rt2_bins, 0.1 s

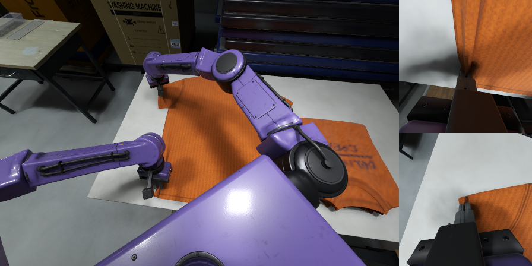R 727 -167 19, 38 -4 -92, -11 -99 0, 3. L 273 33 17, -20 16 -97, -63 -77 0, 3. Base. Head -32 60. Camera 106 -34 583, 43 -26 -87, -52 -85 0

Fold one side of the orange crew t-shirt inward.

0 128 128 128 128 128 128 248 128 128 128 128 128 128 254 128 128 128 128 128
